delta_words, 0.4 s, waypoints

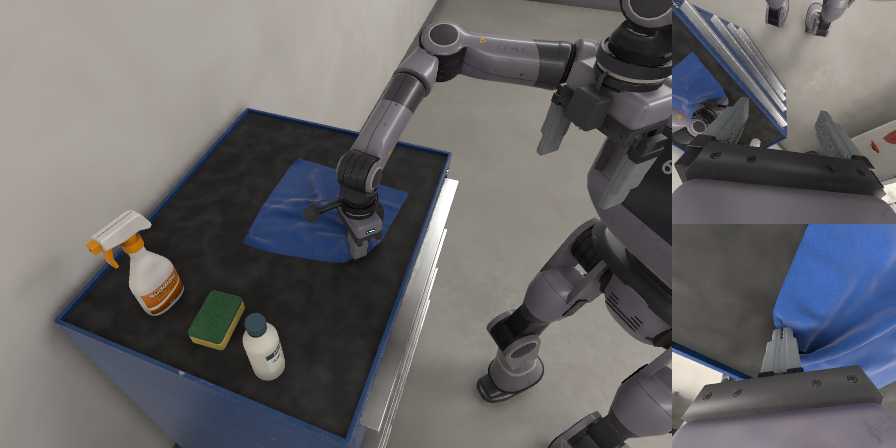R 23 710 555, 0 100 -1, -41 1 91, 2. L 282 367 405, 0 100 0, 39 0 -92, 94. Camera 1595, -2 75 66, 100 3 0

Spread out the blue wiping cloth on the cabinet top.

R left 2 down 4 away 7 tipaway 0 close 2 L left 1
